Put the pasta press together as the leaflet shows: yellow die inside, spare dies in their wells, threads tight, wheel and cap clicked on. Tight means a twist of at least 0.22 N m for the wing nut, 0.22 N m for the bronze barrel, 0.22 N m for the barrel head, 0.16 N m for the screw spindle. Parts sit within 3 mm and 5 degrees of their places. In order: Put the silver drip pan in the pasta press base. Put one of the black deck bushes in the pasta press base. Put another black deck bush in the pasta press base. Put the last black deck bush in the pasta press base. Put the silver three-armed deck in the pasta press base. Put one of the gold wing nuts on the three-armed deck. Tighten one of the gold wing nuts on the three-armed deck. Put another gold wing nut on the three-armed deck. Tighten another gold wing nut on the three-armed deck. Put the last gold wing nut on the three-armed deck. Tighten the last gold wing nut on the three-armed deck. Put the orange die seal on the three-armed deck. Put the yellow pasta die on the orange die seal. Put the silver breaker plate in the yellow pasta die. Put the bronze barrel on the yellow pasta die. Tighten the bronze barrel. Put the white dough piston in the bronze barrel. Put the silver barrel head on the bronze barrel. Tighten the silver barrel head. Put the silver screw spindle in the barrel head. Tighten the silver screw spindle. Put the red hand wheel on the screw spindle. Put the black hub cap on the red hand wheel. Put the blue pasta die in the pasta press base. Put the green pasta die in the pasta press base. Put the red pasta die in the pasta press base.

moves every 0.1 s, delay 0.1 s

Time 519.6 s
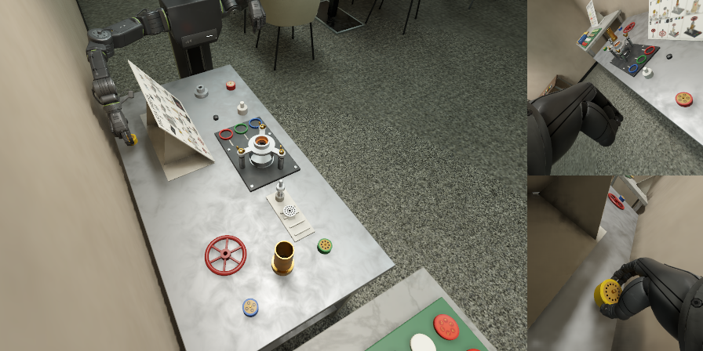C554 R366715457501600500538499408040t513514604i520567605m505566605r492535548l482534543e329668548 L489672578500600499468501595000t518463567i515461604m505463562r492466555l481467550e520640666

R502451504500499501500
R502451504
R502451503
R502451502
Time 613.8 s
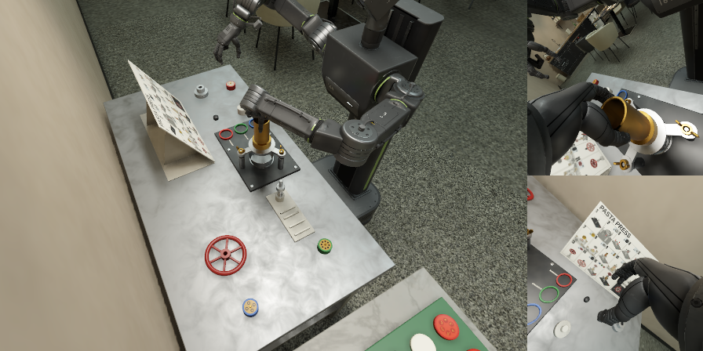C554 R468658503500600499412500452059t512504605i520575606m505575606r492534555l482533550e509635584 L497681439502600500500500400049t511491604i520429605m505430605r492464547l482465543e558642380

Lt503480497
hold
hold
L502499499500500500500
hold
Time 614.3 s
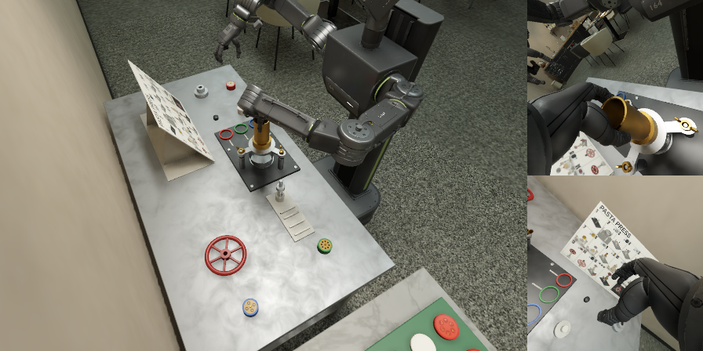C554 R468658503500600499412500452059t512504605i520575606m505575606r492534555l482533550e509636584 L497681439501600500494500400050t511492605i520428605m505430605r492464547l482465543e557643381

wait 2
Lt502487499i499509500m500509498
Lt500497500i500502500m500502500
Lt500501500i500499500m500499500
Lt500501500i500499500m500499500
Lt500502500i500498500m500498500
L501500500t500503500i500498500m500498500
Lt500507500i500494500m500494500r500500501l500500501
Lt501510500i500491500m500490500r500502505l500501504
Lt501508500i500494500m500492500r500501504l500501503
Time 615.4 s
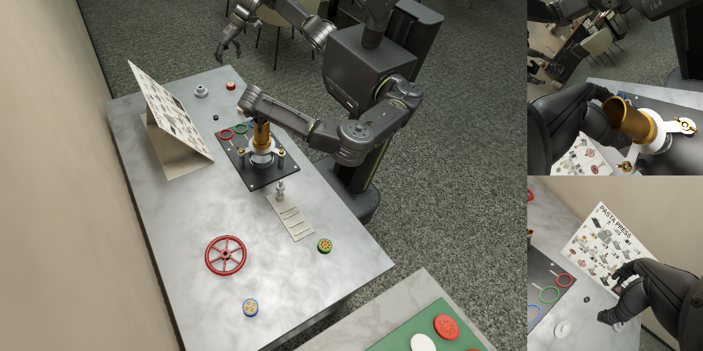C554 R468658503500600499412500452059t512504605i520575606m505575606r492534555l482533550e509636584 L497681439501600500494500400061t511497605i520423606m505424606r492464547l482465543e557643381

Lr500502504l501501505
L502499499r500501504
L503499498r500501504l501501503
L504499498500497499500r500499503l500501502e503495498
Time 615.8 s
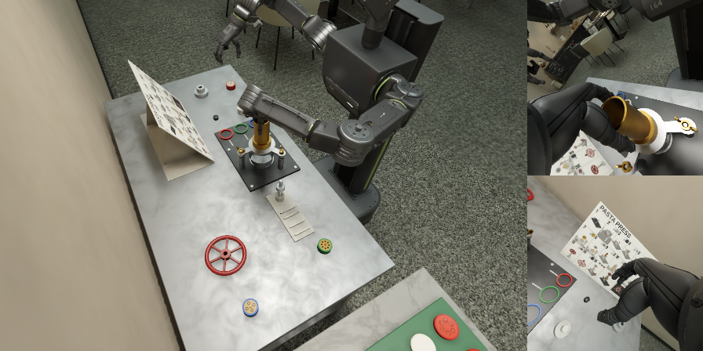C554 R468658503500600499412500452059t512504605i520575606m505575606r492534555l482533550e509636584 L497681439502600500494500400073t512503605i520419605m505418606r492467554l482467549e557643381

L504500498500489499500r500500502e508492494
L503500499499477500500r500500501l500500501e515488490
L502500499499461500500e524483485
L502499499499448501500e530475484
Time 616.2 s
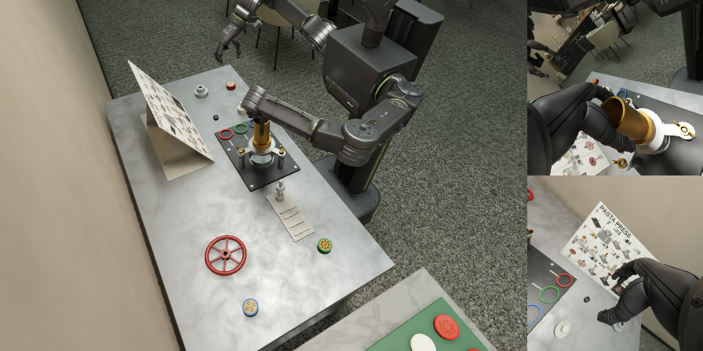C554 R468658503500600499412500452059t512504605i520575606m505575606r492534555l482533550e509635584 L498681438502600499508499400073t512503605i520419605m505418606r492466556l482467550e559641379

L502499499499440501500e531464489
L502499500500438501500e528453498
L502499501500437501500e521444511
L502499501500437502500
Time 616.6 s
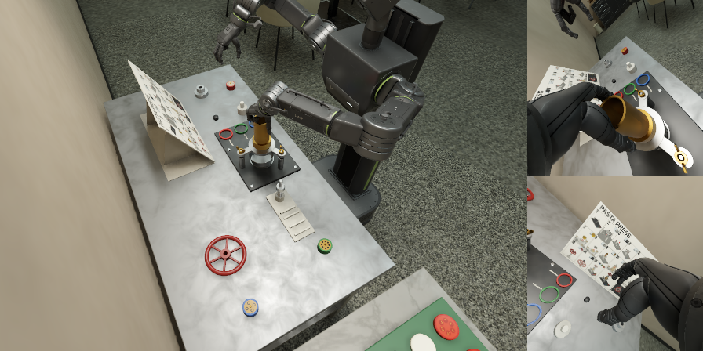C554 R468658503500600499412500452059t512504605i520575606m505575606r492534555l482533550e509636584 L498681438503600498566497425073t512503605i520419605m505418606r492466556l482467550e568631375

L502499500499436502500
L502499500499436502500
L501499500499436502500e488457545
L500499500499436502500e481465549
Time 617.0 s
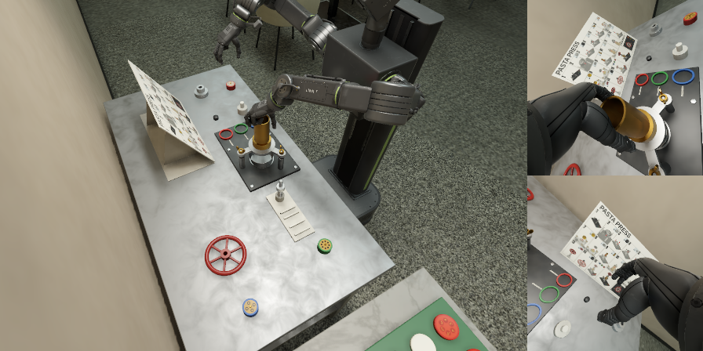C554 R468658503500600499412500452059t512504605i520575606m505575606r492534555l482533550e509636584 L498681438503600499599497484073t512503605i520419605m505418606r492466556l482467550e571613383

L500498499498436502500e475476549
L500498499497435502500
L501498500497435501500
L501499500497435501500e472490559
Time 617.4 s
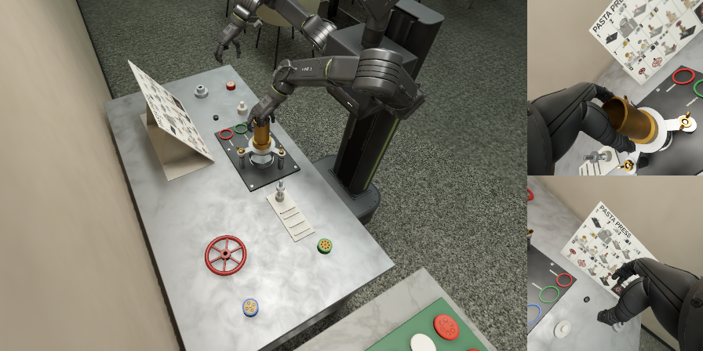C554 R468658503500600499412500452059t512504605i520575606m505575606r492534555l482533550e509635584 L498681438502600500586498551073t512503605i520419605m505418606r492466556l482467550e565604398

L501499501497436501500
L501499500497439501500e477497557
L502499501497447501500e482498553
L502499500498459500500e489497547
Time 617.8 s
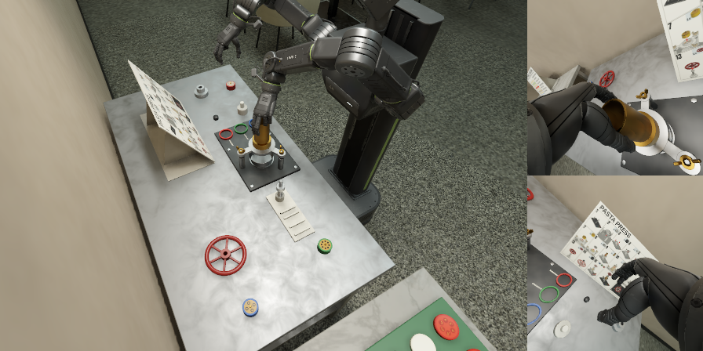C554 R468658503500600499412500452059t512504605i520575606m505575606r492534555l482533550e509635584 L498681438502600500534500594073t512503605i520419605m505418606r492466556l482467550e557602415

L502498501499475500500e494498532
Le497499517
L501499500
Lt500497500i500503500m500503500
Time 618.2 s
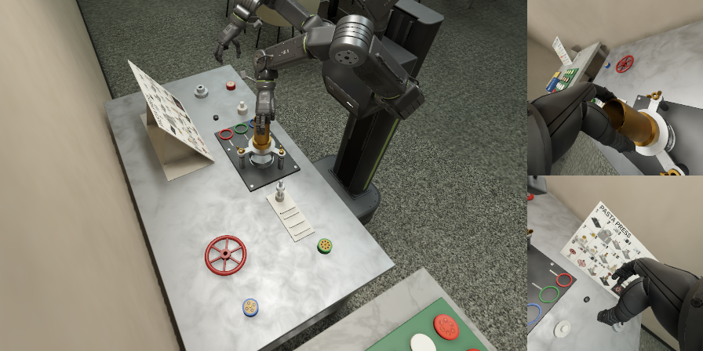C554 R468658503500600499412500452059t512504605i520575606m505575606r492534555l482533550e509635584 L498681438502600499506501600073t512503605i520419605m505418606r492466556l482467550e555601426

Lt500491500i500509500m500509500
Lt500489500i500511500m500511500
Lt500489500i500511500m501512500
Lt500501500i500511500m501512500
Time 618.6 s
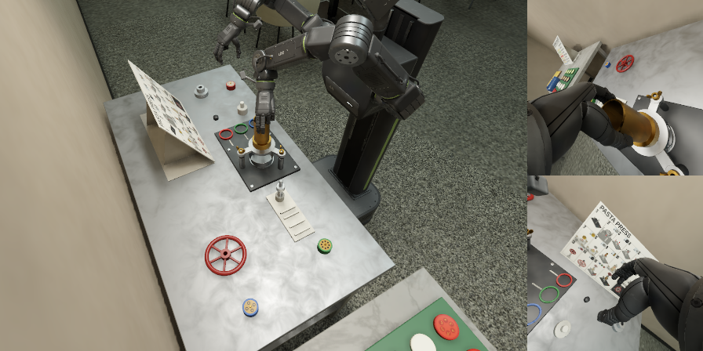C554 R468658503500600499412500452059t512504605i520575606m505575606r492534555l482533550e509635584 L498681438502600499506501600056t512496605i520428606m505427606r492466556l482467550e555601427

Lt500499500i500499500m500500499
Lt501490500i499502500m500501499r500500499l500500499
Lt501479498i499504499m500504498r500500497l500500498
Lt501477498i499509499m500508499l501500498
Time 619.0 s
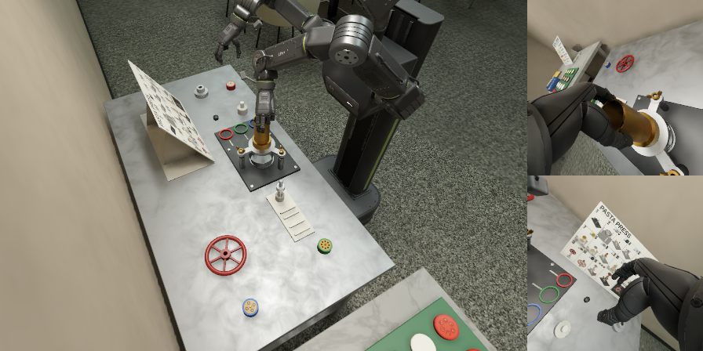C554 R468658503500600499412500452059t512504605i520575606m505575606r492534555l482533550e509635584 L498681439502600499506501600051t512494605i520431606m505431605r492466555l482467549e555601427

Lm500508498l501500498
Lt502478497i499512499m500511498r500500498l501500498
Lr500500498
Lr500500498l500500498
Lt502477497r500500498l500500498
hold
Lr500500498l500500498
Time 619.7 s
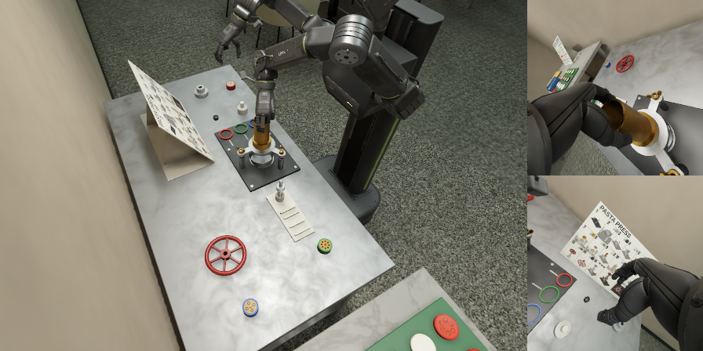C554 R468658503500600499412500452059t512504605i520575606m505575606r492534555l482533550e509635584 L498681438502600499506501600049t512494605i520432605m505432605r492467550l483467545e555601427

hold
L501499499500503500500
L501500499500507500500
L501500499500513500500r500499499l500499499
L501501499500519500500
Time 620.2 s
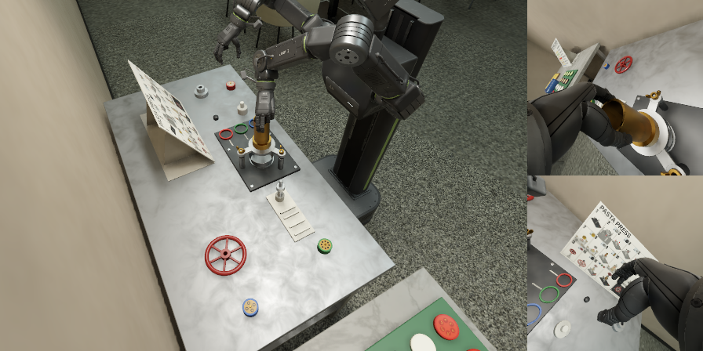C554 R468658503500600499412500452059t512504605i520575606m505575606r492534555l482533550e509635584 L498681438502600499510501599049t513494605i520432605m505432605r492467549l482467544e555600426

L501501499500523500500
L501501499500525500500
L501501499500526500500t501476497r499499499l500499500
L501501499500527500500
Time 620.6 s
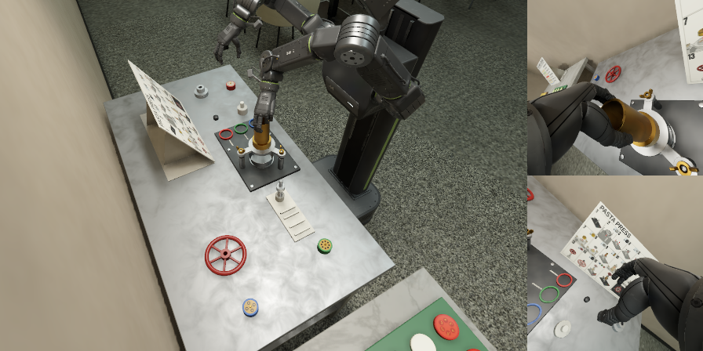C554 R468658503500600499412500452059t512504605i520575606m505575606r492534555l482533550e509635584 L498681438502600498533501594049t513494605i520432605m505433605r492466548l482466543e557599423

L502501499500527500500
L502500498501526500500
L502500498501526500500
L501501499501526500500t499476497r500499500
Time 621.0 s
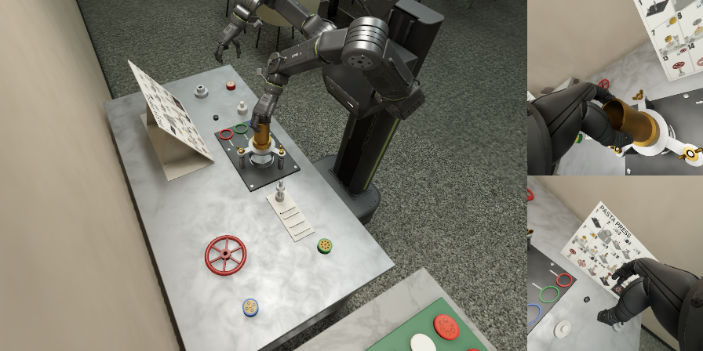C554 R468658503500600499412500452059t512504605i520575606m505575606r492534555l482533550e509635584 L498681438501600498559501581049t514494605i520432606m505433605r491465547l482465543e560597417

L501501499500527501500
L501501499500527501500
L502500498500527500500
L502500498500526500500
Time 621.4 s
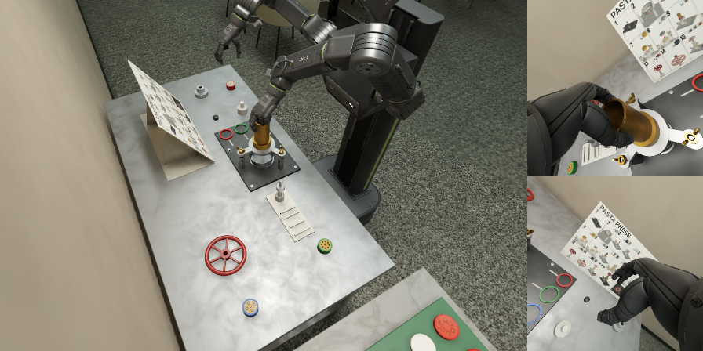C554 R468658503500600499412500452059t512504605i520575606m505575606r492534555l482533550e509635584 L498681438500600498579501561049t514494605i520432606m506433605r491464547l482465543e564597410

L502501498500526500500t497476496
L502501498500526500500
L502501498500527500500
L502501498501527500500
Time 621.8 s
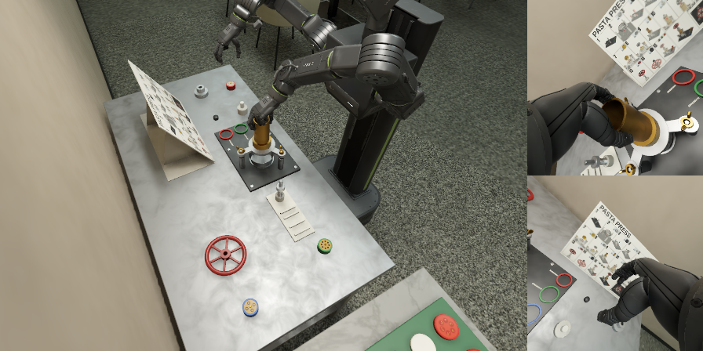C554 R468658503500600499412500452059t512504605i520575606m505575606r492534555l482533550e509635584 L498681438500600498593501537049t514494604i520432606m506433605r491464547l482465543e567599403

L502500498501527500500
L501500498501526500500
L501501498500526500500
L501501498500526500500t496477497i500511498
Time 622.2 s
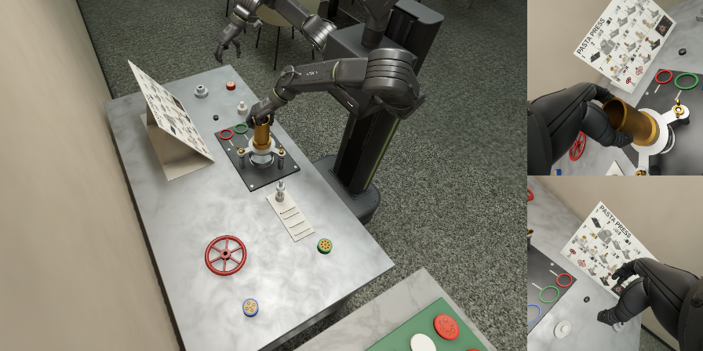C554 R468658503500600499412500452059t512504605i520575606m505575606r492534555l482533550e509635584 L497681438499600498600501505049t514493604i520432606m506432605r491464547l482465543e570603393

L502501498500526500500
L501501497500526500500
L501501497500527500500
L501501497500527500500
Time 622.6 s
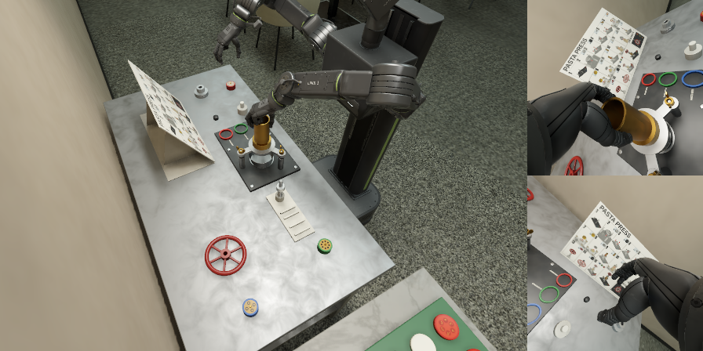C554 R468658503500600499412500452059t512504605i520575606m505575606r492534555l482533550e509635584 L497681438499600498598501481049t513493604i522431605m506432605r491464547l482465543e572606389

L501501497501527500500
L501501497501526500500
L501501498501526500500
L501501497500526500500
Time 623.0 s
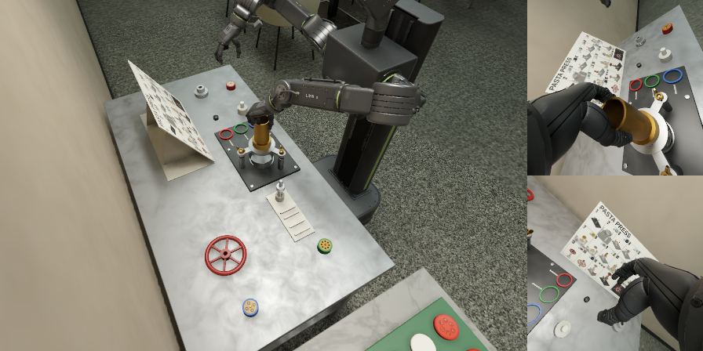C554 R468658503500600499412500452059t512504605i520575606m505575606r492534555l482533550e509635584 L497681438499600499589501453049t513492605i522431605m506431605r491464547l482465543e572613382

L501501498500527500500
L501501497500527500500
L501501497501527500500
L501502497501526500500
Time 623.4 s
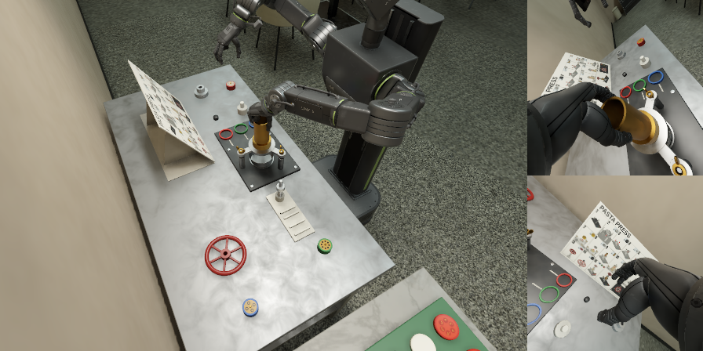C554 R468658503500600499412500452059t512504605i520575606m505575606r492534555l482533550e509635584 L497681439499600499572500430049t513492605i522430605m506431605r491464547l482465543e571622377

L501501498501526500500t497480497i498514499m499512498
L501501498500526500500
L500501498500527500500
L500502498500527500500
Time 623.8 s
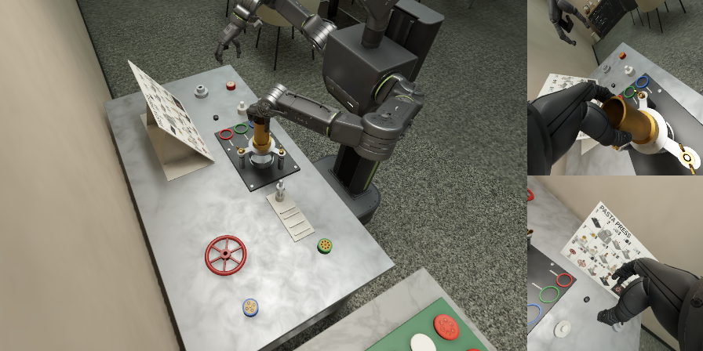C554 R468658503500600499412500452059t512504605i520575606m505575606r492534555l482533550e509635584 L497681439498600500546501411049t513491604i522430605m506430605r491464547l482465543e567633375

L500501498501527500500
L501501498501527500500
L501501498500526500500
L501501498500526500500
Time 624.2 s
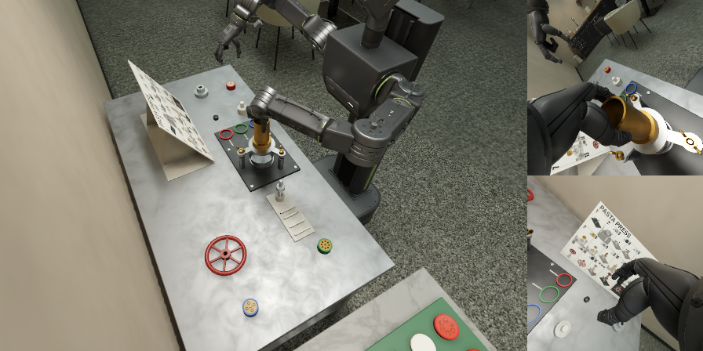C554 R468658503500600499412500452059t512504605i520575606m505575606r492534555l482533550e509635584 L497681439499600501523501403049t513491604i522430605m506430605r491464547l482465543e564638376

L501501498500524500500
L500501498500520500500
L500501498500514500500
hold
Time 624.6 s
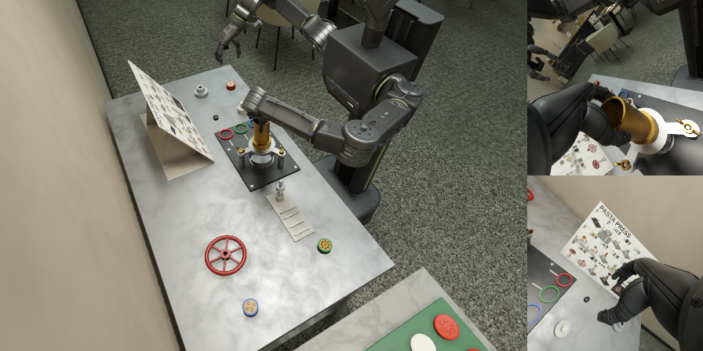C554 R468658503500600499412500452059t512504605i520575606m505575606r492534555l482533550e509635584 L497681439499600501497501400049t512491604i522429605m506430605r491464547l482465543e559642379

Lt500481497i497515498m500513497
hold
hold
L501500499
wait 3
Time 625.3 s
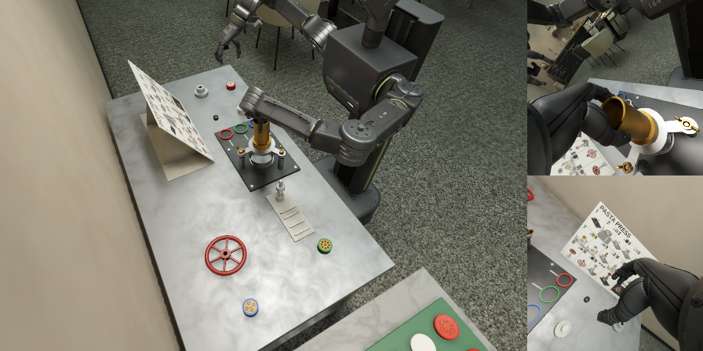C554 R468658503500600499412500452059t512504605i520575606m505575606r492534555l482533550e509635584 L497681439499600501494501400049t512491604i521430605m506430605r491464547l482465543e558642380

Lt500486499i498511499m500510498
Lt500495500i499504500m500503500
Lt500501500i500499500m500499500
Lt500501500i500499500m500499500
Lt500502500i500498500m500499500
Lt500503500i500498500m500498500
Lt500506500i500495500m500495500r500501501l500500501
Lt500510500i499490500m500489500r500501504l500501503
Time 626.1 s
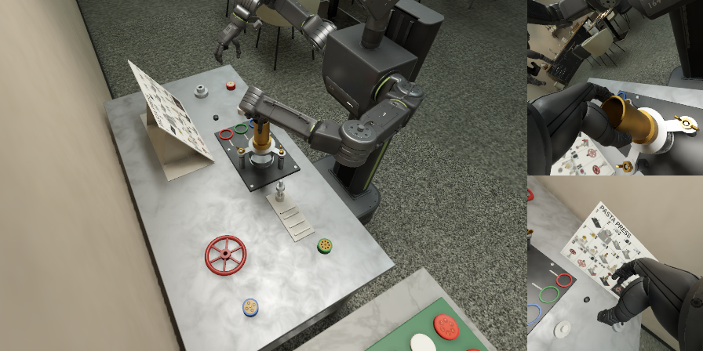C554 R468658503500600499412500452059t512504605i520575606m505575606r492534555l482533550e509636584 L497682439499600501494501400055t512494604i521426605m506427605r491464547l482465543e558642380

Li499493500m500492500r500501503
Li499497500r500501503l501501504
Lr500501505l501501503
L502499499l501501503
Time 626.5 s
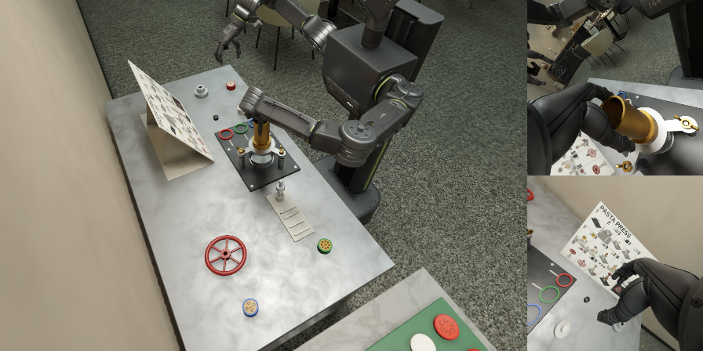C554 R468658503500600499412500452059t512504605i520575606m505575606r492534555l482533550e509636584 L497682439499600501494501400073t512503604i520418605m506418605r491466551l482466546e558642380

L503499498500498500500t501499500
L503499498500490500500l500500502
L503500499500479500500l500500501
L502500499500464500500e523487485
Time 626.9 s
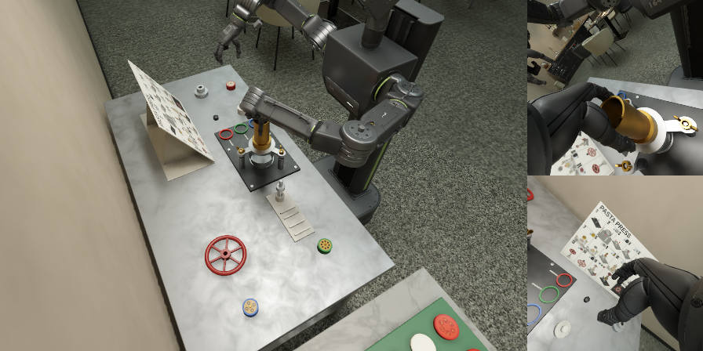C554 R468658503500600499412500452059t512504605i520575606m505575606r492534555l482533550e509636584 L497682438499600501496501400072t513503604i520418605m506418605r491466555l482467549e559642379

L502500499501451500500e529477484
L502499499501442500500e531466487
L502499499502438500500e529455496
L502499499502437501500e523445507
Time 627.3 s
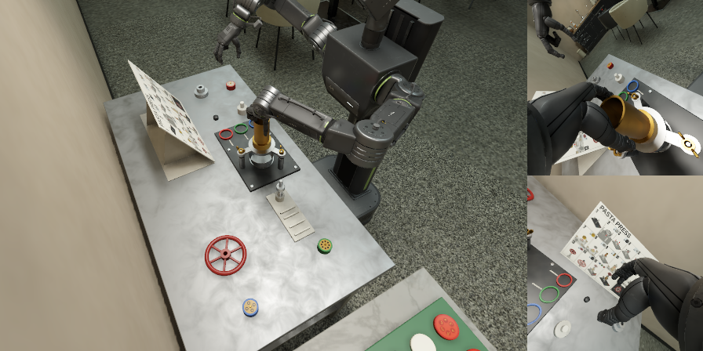C554 R468658503500600499412500452059t512504605i520575606m505575606r492534555l482533550e509636584 L497682438499600500541500409072t513503604i520418605m506418605r491466555l482467550e566636375

L502499500502436501500
L502499500502436501500
L502499500502436501500
L502499500501436501500e487462538
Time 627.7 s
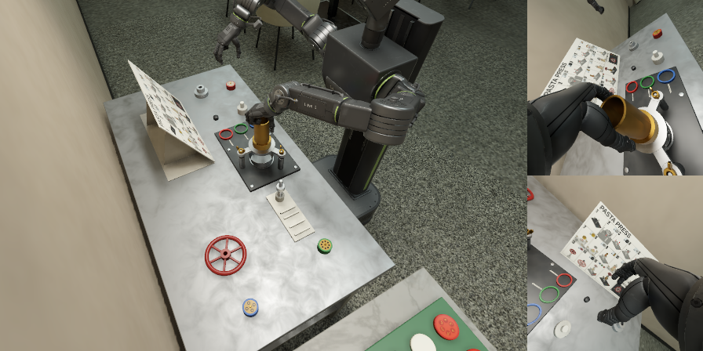C554 R468658503500600499412500452059t512504605i520575606m505575606r492534555l482533550e509635584 L498682438499600500590501456072t513503604i520418605m506418605r491466555l482467550e572619378

L501499499501436501500r501500500e480469542
L501499499500435501500e474475547
L501499499500435501500e471481550
L501499500499435500500e469486552
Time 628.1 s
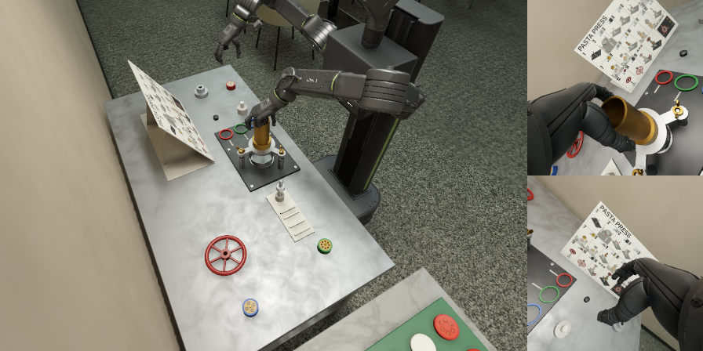C554 R468658503500600499412500452059t512504605i520575606m505575606r492534555l482533550e509635584 L498682438499600502595500532072t513503604i520418605m506418605r492466555l482467550e566606394

L501500500499436500500e472482562
L501500500499436500500e474485564
L502499500499437500500r499500500e476493558
L502499501499445500500e480498550
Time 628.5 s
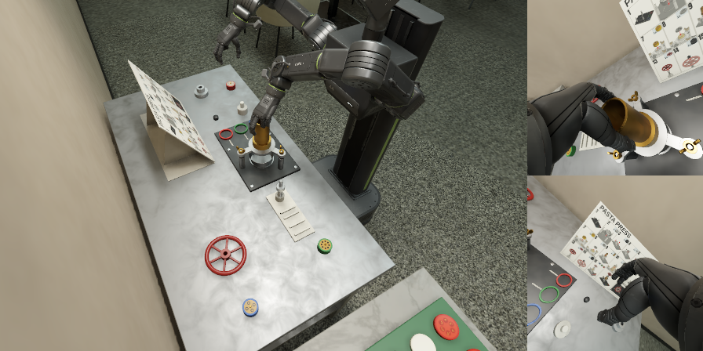C554 R468658503500600499412500452059t512504605i520575606m505575606r492534555l482533550e509635584 L498682438499600501560500580072t513503604i520418605m506418605r492466555l482467550e559602408

L502499501499456500500e486499543
L502499501500472500500e492498531
Le496499519
hold
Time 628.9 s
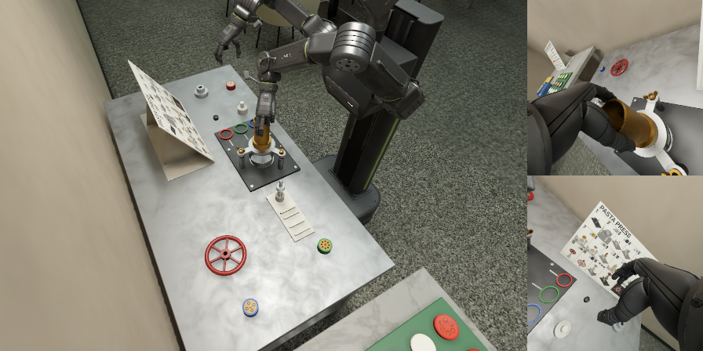C554 R468658503500600499412500452059t512504605i520575606m505575606r492534555l482533550e509635584 L498682438499600500511500599072t513503604i520418605m506418605r491466555l482467550e555601422

Lt500497500i500503500m500503500
Lt500491500i500508500m500508500
Lt500488500i500512500m500512500
Lt500488500i500511500m500512500
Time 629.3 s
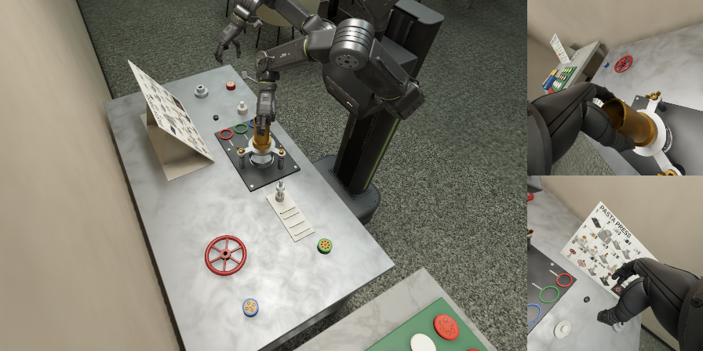C554 R468658503500600499412500452059t512504605i520575606m505575606r492534555l482533550e509635584 L498682438498600500506500600066t513499605i520422605m506421605r491466555l482467550e555601424

Lt500501500i500511500m500512500
Lt500498500i500499500m499500500
Lt500490500i500502500m500501499r500500499l500500499
Lt501479498i499505499m500504498r500500497l500500498
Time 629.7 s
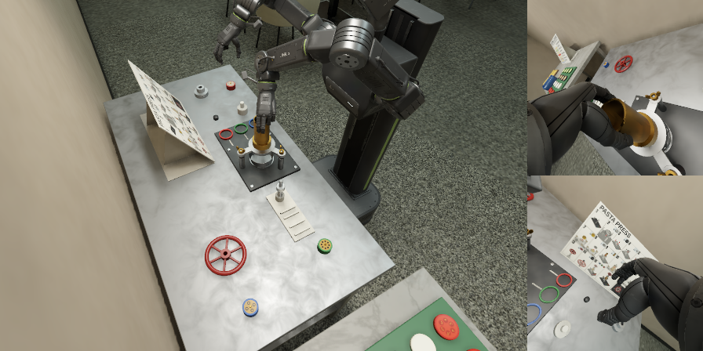C554 R468658503500600499412500452059t512504605i520575606m505575606r492534555l482533550e509635584 L498682438498600500506500600052t513496604i520432606m506432606r491466555l482467550e555601424

Lt501476497i499509499m500508498l501500498
Ll501500498
Lt501477497i499512499m500511498r500500498l501500498
Lr500500498
Lr500500498l500500498
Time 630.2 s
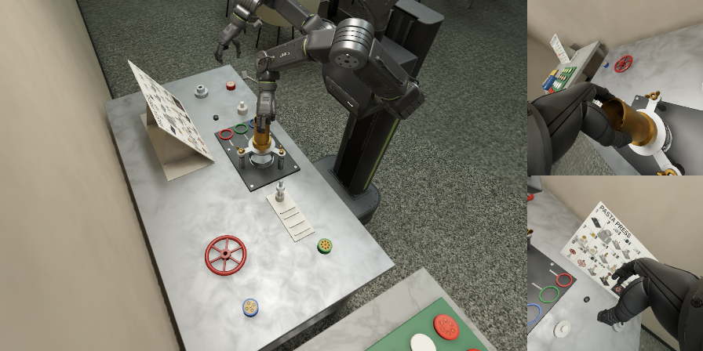C554 R468658503500600499412500452059t512504605i520575606m505575606r492534555l482533550e509635584 L498682439498600500506500600049t512493605i520431605m505432605r492466552l483467547e555601424

Li499511499r500500498l500500498
hold
Lt502476497r500500498l500499498
hold
L501500499500502500500
L501500499500506500500r500499499l500499499
L501501499500512500500
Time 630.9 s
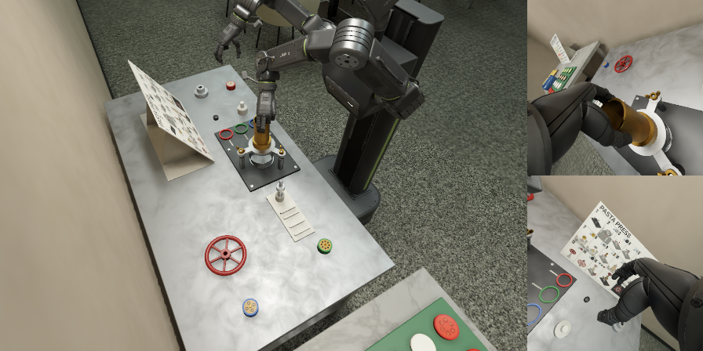C554 R468658503500600499412500452059t512504605i520575606m505575606r492534555l482533550e509635584 L498682439498600500507500600049t513494605i520432605m505432605r492466549l482466544e555601424

L501501498500518500500
L501501498500522500500
L501501498500525500500r500499499
L501501499500526500500
